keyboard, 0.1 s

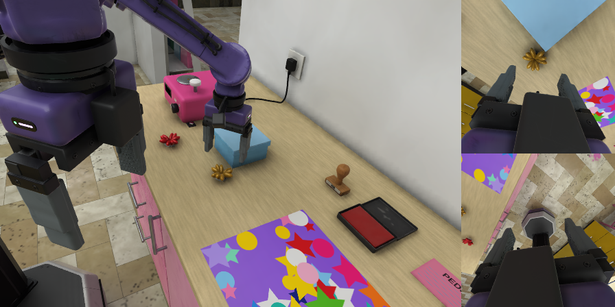R -112 217 210, 0 100 0, -30 0 -95, 94. L 16 425 573, 0 100 -1, 92 -1 -39, 80. Camera 517, 4 60 80, 100 -7 0

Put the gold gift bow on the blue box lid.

-
